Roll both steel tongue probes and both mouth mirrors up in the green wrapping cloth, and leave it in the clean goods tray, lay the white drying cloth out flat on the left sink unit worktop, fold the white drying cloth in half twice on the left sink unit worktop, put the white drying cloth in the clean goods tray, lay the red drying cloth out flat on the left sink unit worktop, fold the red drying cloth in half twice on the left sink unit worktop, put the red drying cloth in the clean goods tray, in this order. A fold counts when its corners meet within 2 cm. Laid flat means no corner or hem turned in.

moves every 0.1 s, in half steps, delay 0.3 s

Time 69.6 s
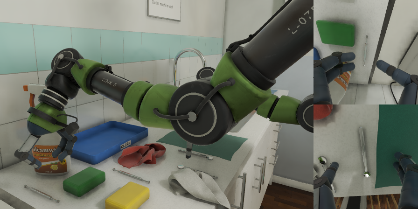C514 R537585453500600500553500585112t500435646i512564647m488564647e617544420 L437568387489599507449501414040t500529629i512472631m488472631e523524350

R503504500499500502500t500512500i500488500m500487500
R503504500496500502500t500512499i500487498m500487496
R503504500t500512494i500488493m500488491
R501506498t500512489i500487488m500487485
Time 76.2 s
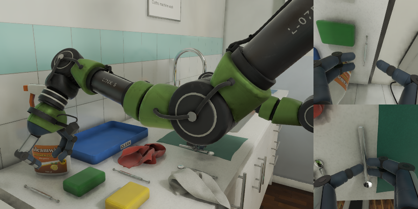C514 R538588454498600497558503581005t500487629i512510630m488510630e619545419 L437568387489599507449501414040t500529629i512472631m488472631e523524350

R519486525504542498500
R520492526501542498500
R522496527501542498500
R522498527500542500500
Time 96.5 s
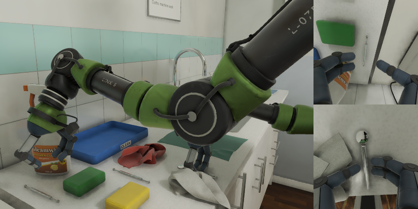C514 R532593423498600497556504582018t500482630i512517631m488517631e625546411 L437568387489599507449501414040t500529629i512472631m488472631e523523350

hold
R503506500
hold
Rt500499501i500501500
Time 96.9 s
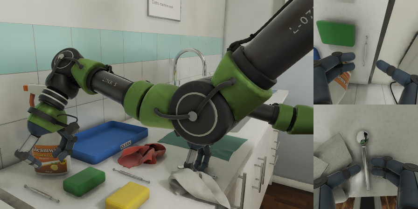C514 R532593423497600497556504583018t500482629i512517630m488517630e625546411 L437568387489599508449501414040t500529629i512472631m488472631e523523350

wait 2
Rt500504501i500496501m500495501
Rm500495500
Ri500495500
Rt500504500i500495500m500495500
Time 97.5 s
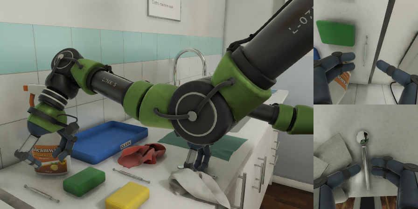C514 R532593423498600497556504583018t500482629i512517630m488517630e625546411 L437568387489599508449501414040t500529629i512472631m488472631e523523350

Rt500504500i500495500m500495500
Ri500495500m500495500
Rt500499501i500495500m500498500
Rt500501500i500499500
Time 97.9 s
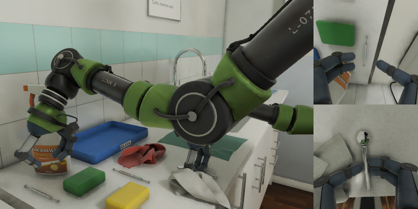C514 R532593423497600497556504583008t500487629i512512630m488511630e625546411 L437568387489599508449501414040t500529629i512472631m488472631e523523350

Ri500499499m500499499
R503508500
hold
hold
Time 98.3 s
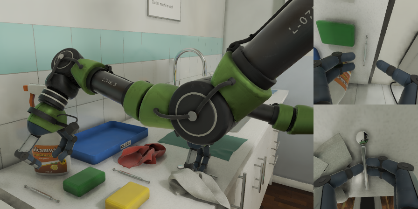C514 R532593423497600497556504583005t500488628i512510630m488509630e625546411 L437568387489599508449501414040t500529629i512472631m488472631e523523350

R504502501
R503498502
R506492505
R509484512500504500500
R521478535500512500500
R534474560500522500500
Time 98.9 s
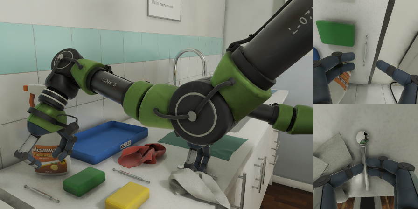C514 R532593423498600497556504583005t500487629i512510630m488509630e625546411 L437568387489599507449501414040t500529629i512472631m488472631e523523350

R543478575501530498500
R543484578501538498500
R538492571501542498500m500499500
R533496564500544500500
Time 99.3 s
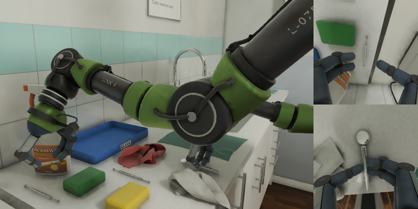C514 R536589431498600497564504577005t500487629i512510630m488509630e627546411 L437568387489599508449501414040t500529629i512472631m488472631e523524350

R531498560500544500500t500503501i500497501m500498501
R494498488500492500500t500504501i500496501m500496501
Rt500504500i500496500
Rt500501500i500499500m500499500
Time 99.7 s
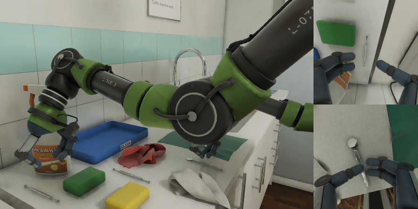C514 R542589442497600497580504560002t500489629i512508630m488508630e631547410 L437568387489599507449501414040t500529629i512472631m488472631e523523350

Rt500502499i500499499m500499499
Ri500499499m500499499
R504500495500494500500
R504500485499482502500t500497500i500503500m500503500
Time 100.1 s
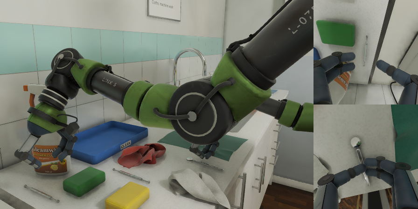C514 R540588438498600498574503567000t500492629i512505631m488505631e629547411 L437568387489599507449501414040t500529629i512472631m488472631e523523350

R503500480499474502500t500492501i500509501m500509501
R502504481499476502500t500490501i500511501m500511501
R501508488t500492500m500509500
Ri500505500
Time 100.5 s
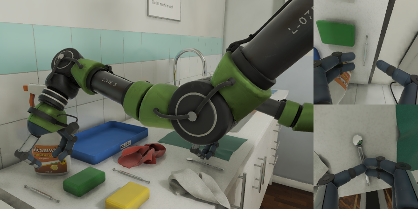C514 R540588437497600497569504572000t500491629i512507630m488507630e629547411 L437568387489599507449501414040t500529629i512472631m488472631e523523350

hold
Rt500499500
hold
hold
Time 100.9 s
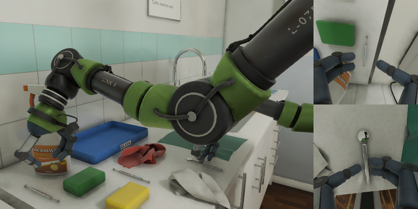C514 R540590435498600497564504577016t500483629i512516631m488516630e629547411 L437568387489599507449501414040t500529629i512472631m488472631e523523350

R500506500500502500500
R502512501
R502516501500502503500
R502514501500502503500
R503510500
hold
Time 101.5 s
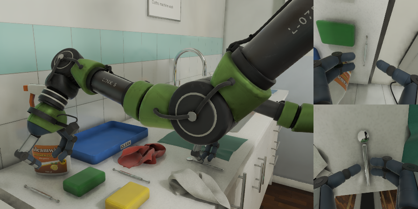C514 R540591436498600497565504576017t500482629i512516631m488516630e629547411 L437568387489599507449501414040t500529629i512472631m488472631e523523350

R501502498
hold
hold
hold
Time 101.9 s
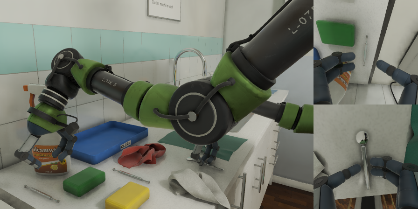C514 R540593436496600497565505576017t500482629i512516631m488516630e630547410 L437568387489599507449501414040t500529629i512472631m488472631e523523350

R501502498
R500506500501500498500
R500510500
R503512500
R503510500
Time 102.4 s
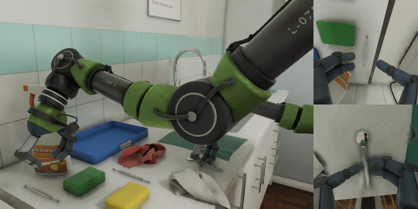C514 R540593436497600497565505576017t500483629i512516630m488516630e629547410 L437568387489599507449501414040t500529629i512472631m488472631e523523350

R503508500498500499500i500501501
Rt500499501m500501501
hold
R503506500t500499502
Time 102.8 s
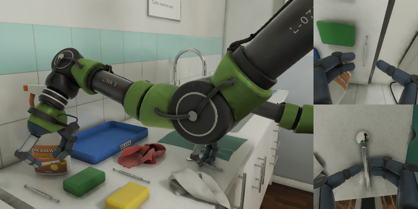C514 R540593436497600497565504576016t500483629i512516630m488516630e629546411 L437568387489599508449501414040t500529629i512472631m488472631e523523350

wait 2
Rt500504501i500496501m500496501
hold
Rt500505500i500495500m500495500
Rt500505500i500495500m500495500
Rt500504500i500495500m500495500
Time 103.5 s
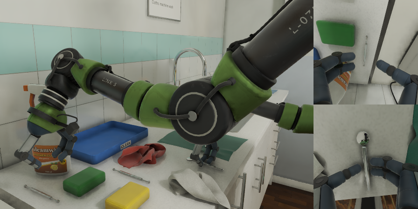C514 R540593436497600497565505576014t500484629i512515631m488515631e629547411 L437568387489599508449501414040t500529629i512472631m488472631e523523350

Rt500504500i500495500m500495500
Rt500501500i500500499m500500499
Rt500502499i500499499m500499499
Rt500504497i500498498m500498498
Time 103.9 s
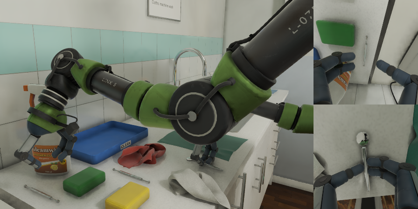C514 R539593436497600496565505576005t500489629i512510630m488511630e629547411 L437568387489599508449501414040t500529629i512472631m488472631e523523350

Ri500497498m500497498
Rt500504498
Ri500497499m500497499
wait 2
R503502500
R503496500
R503492500
R503486500
R503480500
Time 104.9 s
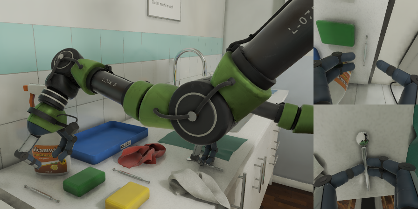C514 R540593436497600497565504576004t500489628i512510630m488510630e629547411 L437568387489599508449501414040t500529629i512472631m488472631e523523350

R504478498
R503482500
hold
R501494498
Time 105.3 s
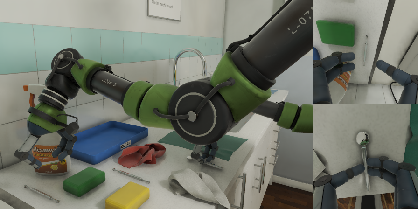C514 R540591436497600496565504576004t500489628i512510630m488510630e629547411 L437568387489599507449501414040t500529629i512472631m488472631e523523350

hold
R501498498
hold
R505498507500502500500
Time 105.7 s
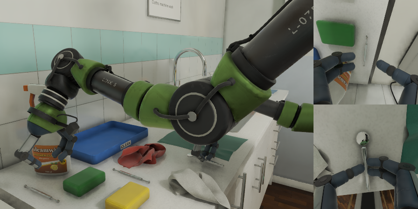C514 R540590436497600496565504576004t500489628i512510630m488510630e629547411 L437568387489599507449501414040t500529629i512472631m488472631e523523350

R512494520500508500500
R520490533500514500500
R526490544502518501500
R527490547502522501500
R527492547502524501500
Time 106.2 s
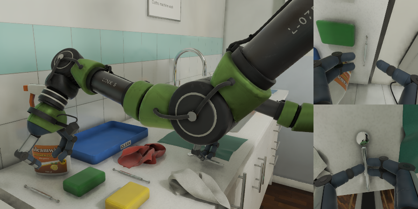C514 R541589438497600496568504573004t500489628i512510630m488510630e629547411 L437568387489599508449501414040t500529629i512472631m488472631e523523350

R522494543500528500500
R522496540501530498500
R519498538501532498500
R518498535501532498500
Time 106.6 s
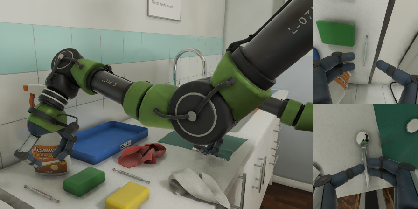C514 R545588446496600497577505564004t500489628i512510630m488510630e631547410 L437568387489599507449501414040t500529629i512472631m488472631e523523350

R520498536500534500500
R519498538502534501500
R520498539502536501500
R519498540502538501500
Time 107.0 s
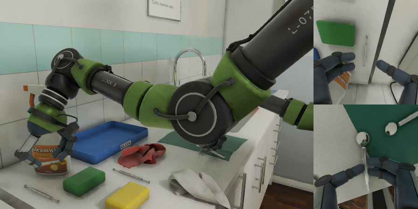C514 R548588452497600498587504549004t500489628i512510630m488510630e633547409 L437568387489599507449501414040t500529629i512472631m488472631e523523350

R521498542500538500500
R522498543500540500500
R522498543500540500500
R522498543501540498500
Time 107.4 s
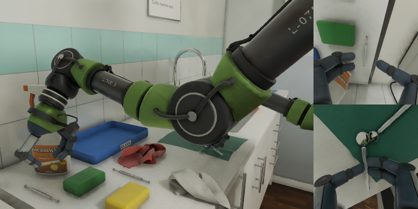C514 R551587459496600499595504530004t500489628i512510630m488510630e634547408 L437568387489599507449501414040t500529629i512472631m488472631e523523350

R522498543503540500500
R521498542503540500500
R521498542502538501500
R519498540500538500500
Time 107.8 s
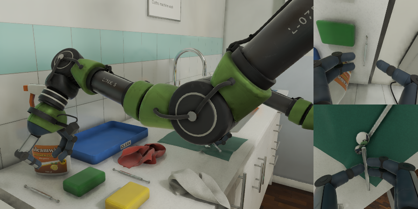C514 R554587466496600499600504508004t500489628i512510630m488510630e635547407 L437568387489599507449501414040t500529629i512472631m488472631e523523350

R519498540500536500500
R519498538500536500500
R518498535502534501500
R518498535502534501500
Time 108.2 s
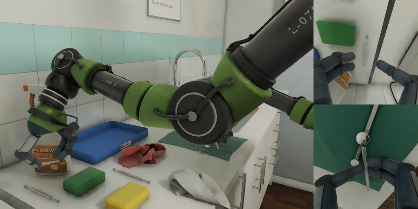C514 R558587473496600500599504486004t500489628i512510630m488510630e635547407 L437568387489599507449501414040t500529629i512472631m488472631e523523350

R518498535503532500500
R517500534501530498500
R514500531501528498500
R512502530500526500500
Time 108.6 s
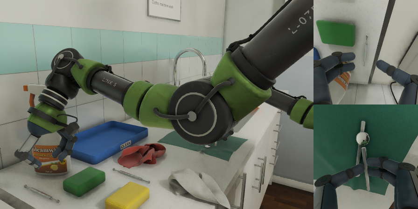C514 R560587479496600501594505467004t500489628i512510630m488510630e635547407 L437568387489599507449501414040t500529629i512472631m488472631e523523350

R512504527500524500500
R510506523500520500500
R508504516502516501500
R505502509
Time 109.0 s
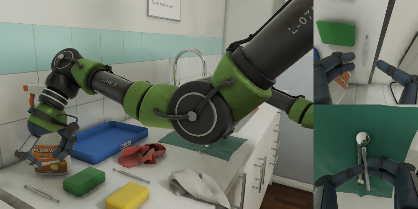C514 R562588484496600502588504454004t500489628i512510630m488510630e634547408 L437568388489599507449501414040t500529629i512472631m488472631e523523350

hold
hold
hold
R498502499
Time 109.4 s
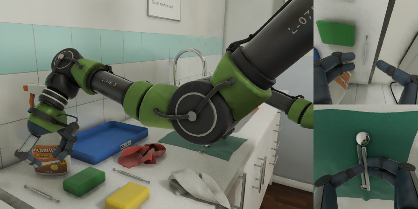C514 R563589486496600502585505448004t500489628i512510630m488510630e634547409 L437568388489599507449501414040t500529629i512472631m488472631e523523350

R498508499
hold
R500506500
hold
Rt500503499
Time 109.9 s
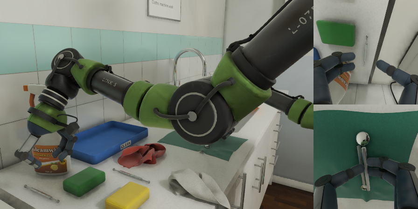C514 R563589487496600503585505447004t500489628i512510630m488510630e634547409 L437568387489599507449501414040t500529629i512472631m488472631e523523350

Rt500501500i500499500m500499500
Rt500499500i500501500m500501500
Rt500498500i500502500m500502500
Rt500496500i500504500m500504500
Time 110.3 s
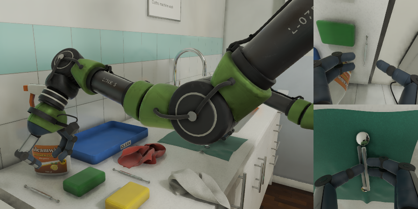C514 R563590487496600503585505448004t500489628i512510630m488510630e634547409 L437568387489599507449501414040t500529629i512472631m488472631e523523350

Rt500496500i500504500m500504500
Rt500497500
Rt500498501
hold
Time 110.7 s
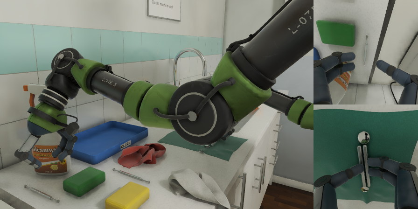C514 R563590487496600503585505448009t500487629i512512630m488513630e634547409 L437568387489599507449501414040t500529629i512472631m488472631e523523350

Ri500501501
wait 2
R501488498t500498500i500502500m500503501 L500498500t500499500i500501500m500501500
R504476498t500496500i500504500m500505501 L497498500t500500501
R504458501t500494500i500506500m500506501 L496500502498500499500t500497499i500502499m500502499
R511444506498500499500t500496500i500504500m500503500 L493500502t500497500i500503500m500503500
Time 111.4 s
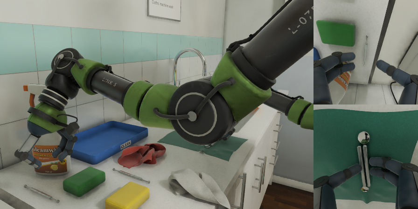C514 R563590487496600503585505448014t500484630i512515631m488515630e634547409 L437568388489599507449501414039t500529629i512472631m488472631e523523350

R526436525t500496500i500504500m500504500 L493500502496500499500t500497499i500502499m500502499
R544436545t500497500i500504500m500504500 L492500504t500494498i500505499m500505499
R561438561500500497500t500497500 L492500504t500499500i500501500m500501500
R569438570498500496500t500497500i500503500m500503500 L492498504497498500500t500496498i500503499m500503499
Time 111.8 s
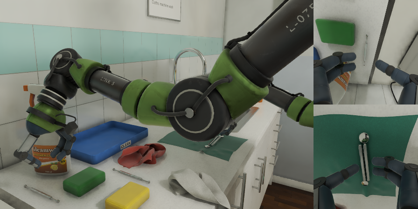C514 R564582488496600502585505448025t500478630i512520631m488520631e633547410 L435568388489599506449500414034t500526629i512475630m488475630e522522351

R574438574 L492500504t500499502i500502501m500502501
R576438575498500496500t500497500i500503500m500503500 L492500504496500499500t500498500i500502500m500502500
R577440576 L491500505t500494498i500505499m500505499
R576438578498502496500t500497500i500503500m500503500 L489498504497500498500t500498500i500502500m500502500
